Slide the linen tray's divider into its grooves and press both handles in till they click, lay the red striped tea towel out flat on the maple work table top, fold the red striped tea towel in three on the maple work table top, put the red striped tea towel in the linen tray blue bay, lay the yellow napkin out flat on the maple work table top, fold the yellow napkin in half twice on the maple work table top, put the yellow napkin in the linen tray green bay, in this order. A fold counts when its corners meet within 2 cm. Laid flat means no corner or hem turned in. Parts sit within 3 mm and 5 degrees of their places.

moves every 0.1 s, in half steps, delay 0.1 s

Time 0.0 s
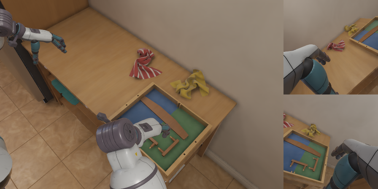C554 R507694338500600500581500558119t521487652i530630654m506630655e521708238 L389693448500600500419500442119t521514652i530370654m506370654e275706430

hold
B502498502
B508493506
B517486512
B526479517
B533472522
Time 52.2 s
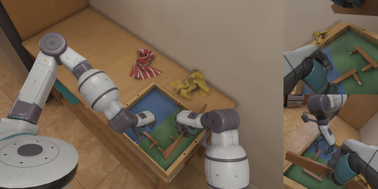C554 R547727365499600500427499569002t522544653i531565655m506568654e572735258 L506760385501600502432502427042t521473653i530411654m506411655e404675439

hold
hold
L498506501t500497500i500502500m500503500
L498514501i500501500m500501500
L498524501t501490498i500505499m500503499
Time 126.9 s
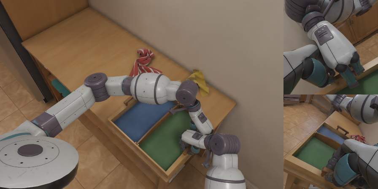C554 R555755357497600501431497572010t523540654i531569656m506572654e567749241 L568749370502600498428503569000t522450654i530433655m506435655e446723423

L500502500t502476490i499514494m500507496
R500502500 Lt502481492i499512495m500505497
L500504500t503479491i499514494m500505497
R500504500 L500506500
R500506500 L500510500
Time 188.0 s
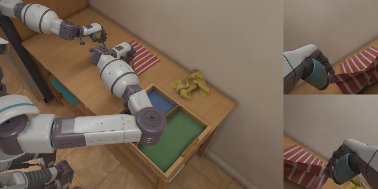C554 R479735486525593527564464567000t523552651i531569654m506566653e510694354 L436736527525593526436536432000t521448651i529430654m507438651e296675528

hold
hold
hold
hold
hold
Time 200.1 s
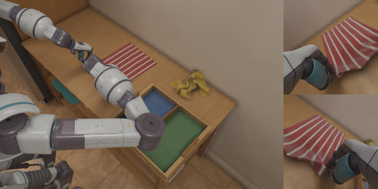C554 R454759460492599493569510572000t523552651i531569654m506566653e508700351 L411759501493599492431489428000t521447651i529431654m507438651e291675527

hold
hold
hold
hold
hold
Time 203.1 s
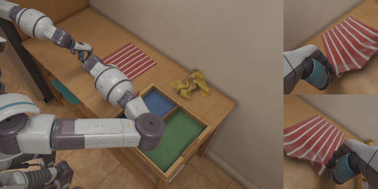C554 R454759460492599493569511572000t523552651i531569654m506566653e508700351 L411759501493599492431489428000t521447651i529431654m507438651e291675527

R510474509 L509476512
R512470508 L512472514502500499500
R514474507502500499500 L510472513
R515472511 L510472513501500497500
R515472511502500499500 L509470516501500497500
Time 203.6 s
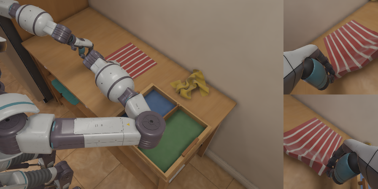C554 R457752462494600494569509572000t523552651i531569654m506566653e509697351 L413753504493600493431491428000t521447651i529431654m507438651e291672527

R513470512501500497500e504480505 L509472516
R514472509 L510472515502500499500
R510476509 L509478512e503486501
R509482507502500499500 L506480509502500499500
hold
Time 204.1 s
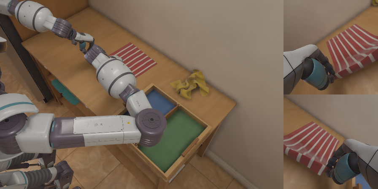C554 R460745465495600495569507572000t523552651i531569654m506566653e509693352 L416746508495600494431492428000t521447651i529431654m507438651e291670527

R503494501
L500500500
hold
hold
hold
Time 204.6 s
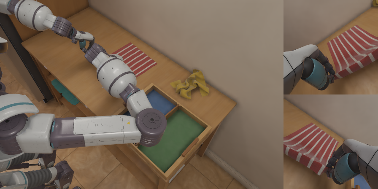C554 R461744465495600495569507572000t523552651i531569654m506566653e510693352 L416744508495600495431493428000t521447651i529431654m507438651e291669527

hold
hold
hold
hold
hold
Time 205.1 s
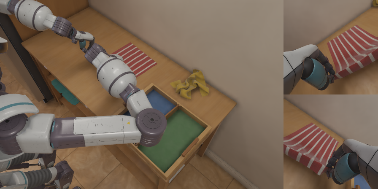C554 R461744465495600495569507572000t523552651i531569654m506566653e510693352 L416744508495600495431493428000t521447651i529431654m507438651e291669527

hold
hold
hold
hold
hold
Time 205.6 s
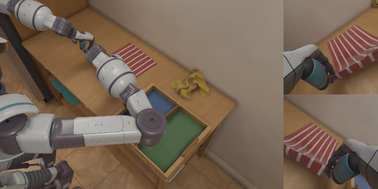C554 R461744465495600495569507572000t523552651i531569654m506566653e510693352 L416744508495600495431493428000t521447651i529431654m507438651e291669527

hold
hold
hold
hold
hold
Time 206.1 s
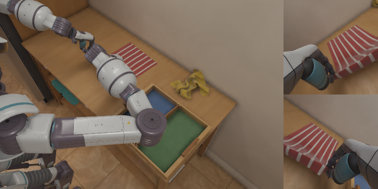C554 R461744465495600495569507572000t523552651i531569654m506566653e510693352 L416744508495600495431493428000t521447651i529431654m507438651e291669527

hold
hold
hold
hold
hold
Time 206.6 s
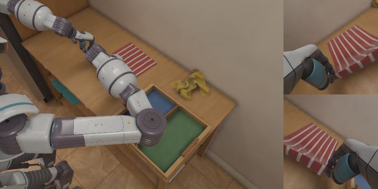C554 R461744465495600495569507572000t523552651i531569654m506566653e510693352 L416744508495600495431493428000t521447651i529431654m507438651e291669527

hold
hold
hold
hold
hold
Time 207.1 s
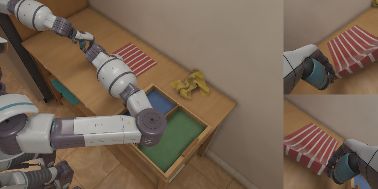C554 R461744465495600495569507572000t523552651i531569654m506566653e510693352 L416744508495600495431493428000t521447651i529431654m507438651e291669527

hold
hold
hold
R498506501 L499506498
R497512499498500501500e500500500 L499514496
R497522497 L496526495498500501500
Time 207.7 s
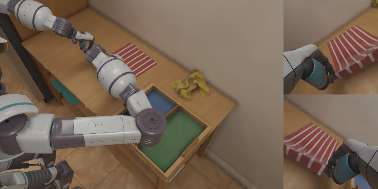C554 R460745465495600495569507572000t523552651i531569654m506566653e510693352 L416745508495600495431493428000t521447651i529431654m507438651e291669527

R496528495499500503500 L496530495
R496536495 L494536496
R496536495499500503500 L496532495498500501500
R496536495498500501500 L495534493499500503500
R494534496498500501500e498512501 L495534493499500503500
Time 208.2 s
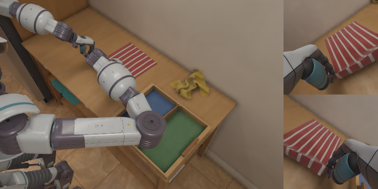C554 R459752464494600494569509572000t523552651i531569654m506566653e509696351 L415753507494600493431491428000t521447651i529431654m507438651e291672527

R494532496498500501500 L496534495499500503500e505508502
R496530495 L497532497498500501500
R496530495 L497530497
R499526498 L497528499
R500522500 L498524501
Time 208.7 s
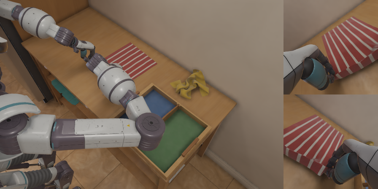C554 R458760463493600493569510572000t523552651i531569654m506566653e508700351 L414761506493599492431490428000t521447651i529431654m507438651e292675527

R503520501 L501522502
R503520501 L501520502
R501520504 L503518503
R501520504502500499500 L504516505502500499500
R504518505 L506516504503500497500e504502500
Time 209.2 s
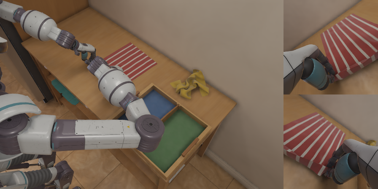C554 R459765464493600493569510572000t523552651i531569654m506566653e508703351 L414766506493599493431490428000t521447651i529431654m507438651e293678527

R507516508503500497500 L507516506
R508512510503500497500 L509516507503500497500
R507516508503500497500 L507518508503500497500
R507512508 L507514508
R504510505504500499500 L504510505503500497500
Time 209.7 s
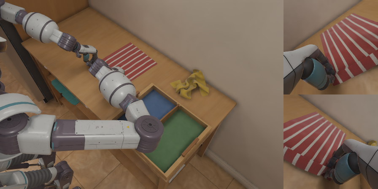C554 R461769466496600495569507572000t523552651i531569654m506566653e507705351 L416770508496600495431493428000t521447651i529431654m507438651e295680527

R504508505 L503508503
hold
hold
hold
hold
R496502495 L497500497
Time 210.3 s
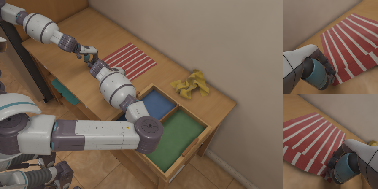C554 R461771466496600496569505572000t523552651i531569654m506566653e507706351 L417771509497600496431495428000t521447651i529431654m507438651e295681527

R493502492 L493500492
R488502487e502496499 L488500487499500503500
R485500484498500501500 L485502484
R484502481 L484502483
R482502481 L482500481498500501500e490496497
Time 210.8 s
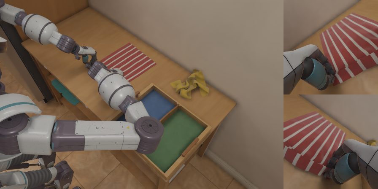C554 R459771464496600496569506572000t523552651i531569654m506566653e507705350 L414771506496600496431494428000t521447651i529431654m507438651e294681527

R481502480498500501500 L482500481
R483500479496500501500 L482498481498500501500
R484502481 L482502481497500503500
R483500483499500503500 L483500483
R484500487499500503500 L486502486
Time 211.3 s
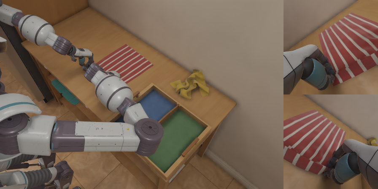C554 R454771459495600495569507572000t523552651i531569654m506566653e507706349 L410771501495600494431492428000t521447651i529431654m507438651e291681527

R489500489 L489502489
R493500494498500501500 L495500493
hold
hold
hold
hold
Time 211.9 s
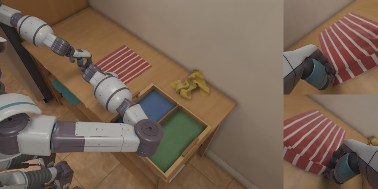C554 R452771457494600494569509572000t523552651i531569654m506566653e507707348 L408771499494600494431491428000t521447651i529431654m507438651e289682526

hold
R498498501 L500498500
R498494501 L500494500
R497490499 L499490498
R499486496 L497486499
R498486494 L496486495
R496488495e504488500 L493488494498500501500
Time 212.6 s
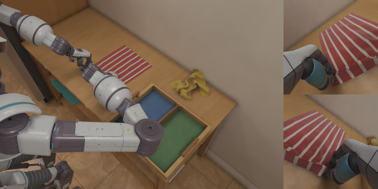C554 R452769456494600494569509572000t523552651i531569654m506566653e507706348 L408769499494600494431492428000t521447651i529431654m507438651e289681526

R493492492 L492492490e496490500
R490494491498500501500 L490496491499500503500
R488496487 L489498489
R489498489 L488500487499500503500
R492498490498500501500 L490498491
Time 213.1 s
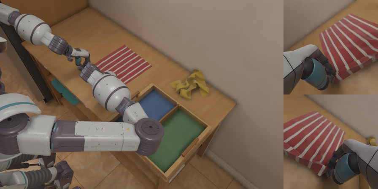C554 R450767455494600493569509572000t523552651i531569654m506566653e508705348 L406768497493600493431490428000t521447651i529431654m507438651e288679526

R493498494 L493498494498500501500
L497498497
R499500498
hold
hold
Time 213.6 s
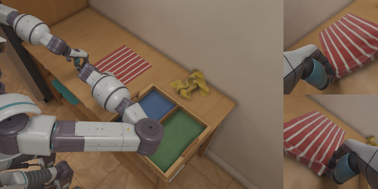C554 R449767453493600493569510572000t523552651i531569654m506566653e508705348 L404767496493599492431489428000t521447651i529431654m507438651e287679526

hold
hold
hold
hold
hold
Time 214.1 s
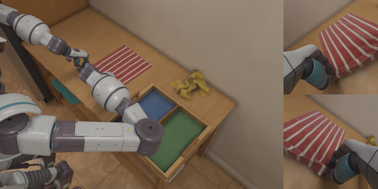C554 R449767453493600493569510572000t523552651i531569654m506566653e508705348 L404767496493599492431489428000t521447651i529431654m507438651e287679526

hold
hold
hold
hold
hold
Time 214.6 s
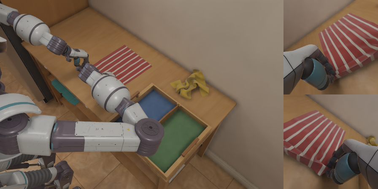C554 R449767453493600493569510572000t523552651i531569654m506566653e507705348 L404767496493599492431489428000t521447651i529431654m507438651e287679526

hold
hold
hold
hold
hold
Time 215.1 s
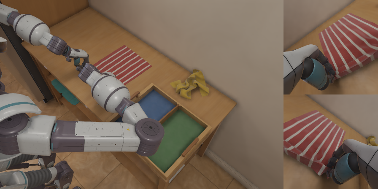C554 R449767453493600493569510572000t523552651i531569654m506566653e507705348 L404767496493599492431489428000t521447651i529431654m507438651e287679526

hold
hold
hold
hold
hold
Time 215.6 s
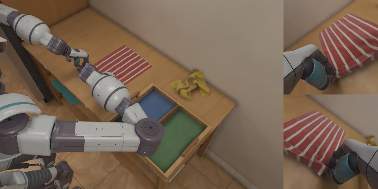C554 R449767453493600493569510572000t523552651i531569654m506566653e507705348 L404767496493599492431489428000t521447651i529431654m507438651e287679526

hold
hold
hold
hold
hold
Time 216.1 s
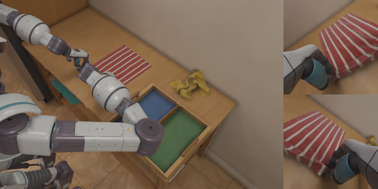C554 R449767453493600493569510572000t523552651i531569654m506566653e508705348 L404767496493599492431489428000t521447651i529431654m507438651e287679526

hold
hold
hold
hold
hold
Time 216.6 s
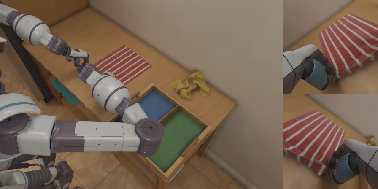C554 R449767453493600493569510572000t523552651i531569654m506566653e508705348 L404767496493599492431489428000t521447651i529431654m507438651e287679526

hold
hold
hold
hold
hold
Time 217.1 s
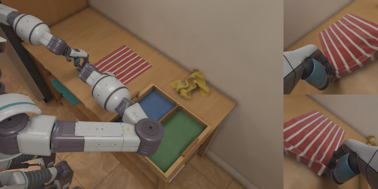C554 R449767453493600493569510572000t523552651i531569654m506566653e508705348 L404767496493599492431489428000t521447651i529431654m507438651e287679526

hold
hold
hold
hold
hold
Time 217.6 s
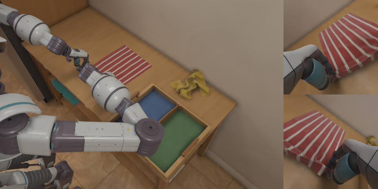C554 R449767453493600493569510572000t523552651i531569654m506566653e508705348 L404767496493599492431489428000t521447651i529431654m507438651e287679526

hold
hold
hold
hold
hold
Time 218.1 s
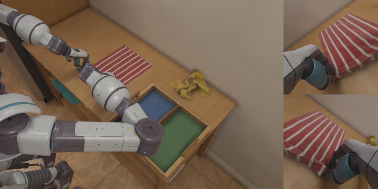C554 R449767453493600493569510572000t523552651i531569654m506566653e508705348 L404767496493599492431489428000t521447651i529431654m507438651e287679526

hold
hold
hold
hold
hold
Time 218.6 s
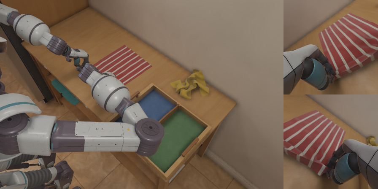C554 R449767453493600493569510572000t523552651i531569654m506566653e508705348 L404767496493599492431489428000t521447651i529431654m507438651e287679526

hold
hold
hold
hold
hold
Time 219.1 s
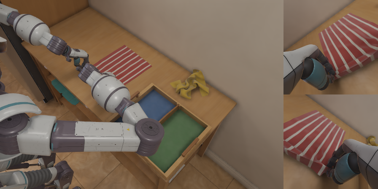C554 R449767453493600493569510572000t523552651i531569654m506566653e508705348 L404767496493599492431489428000t521447651i529431654m507438651e287679526

hold
hold
hold
hold
hold
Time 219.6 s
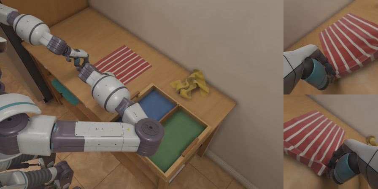C554 R449767453493600493569510572000t523552651i531569654m506566653e508705348 L404767496493599492431489428000t521447651i529431654m507438651e287679526

hold
hold
R501498502496500506500 L501498502495500504500
R503496503489500511500 L503496503489500511500
R507490506481500518500 L507492506483500517500
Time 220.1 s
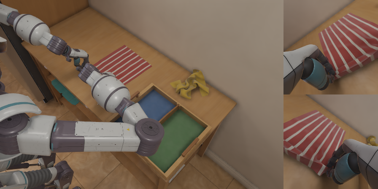C554 R448767453492599492569511572000t523552651i531569654m506566653e508705348 L404767495492599491432488428000t521447651i529431654m507438651e287679526

R509490505477500522500 L507490508477500522500e531476507
R509490505474500526500 L507490508473500524500
R507490506474500526500 L507490506473500524500
R501496504474500526500 L503498503474500526500
R501500502473500524500e500496526 L501500502474500526500
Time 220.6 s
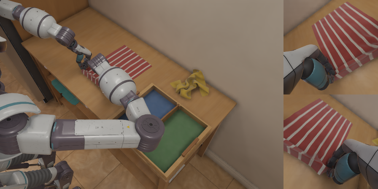C554 R449764453474593473564537567000t523553651i531569654m506566653e508702351 L405765496475593473436463433000t521447651i529431654m507438651e294675527

R500504500473500524500 L500504500474500526500e543492506
R500504500475500523500 L500504500476500525500
R500502500480500521500 L500500500480500519500
R499506498484500515500 L497504499484500515500
R500500500490500508500i498481492 L500500500490500508500
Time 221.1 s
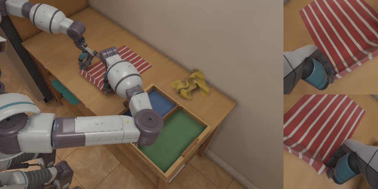C554 R449764452457578455554563556000t523553651i531569654m506566653e507702357 L404765495457578454447437444000t521447651i529431654m507438651e304674529

L500500500
R500500500 Lt503485494
Rt502523490
hold
hold
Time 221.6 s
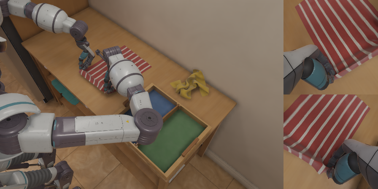C554 R448764452454574451552567553000t523553651i531569654m506566653e506702358 L404765495454574451449433447000t521447650i529431654m507438651e305675529

hold
hold
hold
hold
hold
hold
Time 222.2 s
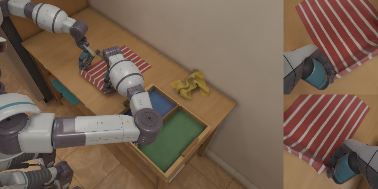C554 R448764452454574451552567553000t523553651i531569654m506566653e506702358 L404765495454574451449433447000t521447650i529431654m507438651e305675529

hold
hold
hold
hold
hold
hold
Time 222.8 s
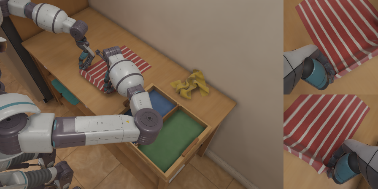C554 R448764452454574451552567553000t523553651i531569654m506566653e506702358 L404765495454574451449433447000t521447650i529431654m507438651e305675529

hold
hold
hold
hold
hold
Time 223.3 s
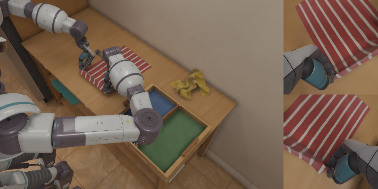C554 R448764452454574451552567553000t523553651i531569654m506566653e506702358 L404765495454574451449433447000t521447650i529431654m507438651e305675529

hold
hold
hold
hold
hold
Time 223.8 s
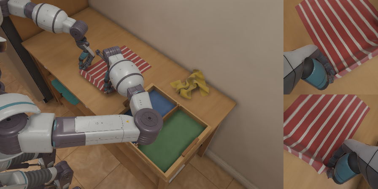C554 R448764452454574451552567553000t523553651i531569654m506566653e506702358 L404765495454574451449433447000t521447650i529431654m507438651e305675529

hold
hold
hold
hold
hold
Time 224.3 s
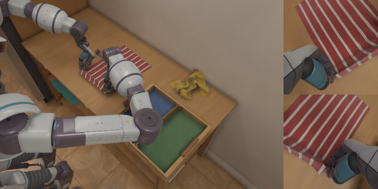C554 R448764452454574451552567553000t523553651i531569654m506566653e506702358 L404765495454574451449433447000t521447650i529431654m507438651e305675529

hold
R500504500 L500502500
R500508500 L500506500
R502512499 L500512500
R502514499 L501518502
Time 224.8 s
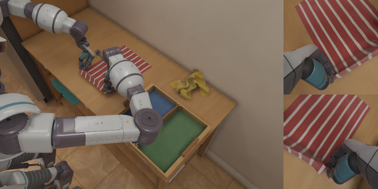C554 R448765452454574451552567553000t523553651i531569654m506566653e506703358 L404766495454574451449433447000t521447650i529431654m507438651e306675529

R503516501 L501518502
R501516502 L501518502
R501514502 L501512502
R498510501 L500510500
R500506500
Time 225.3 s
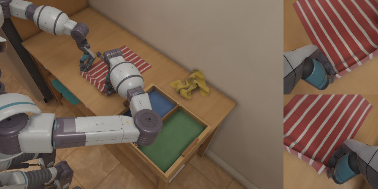C554 R449769453454574451552567553000t523553651i531569654m506566653e506705358 L404769496454574451449433447000t521447650i529431654m507438651e306677529

hold
L500500500
hold
hold
hold
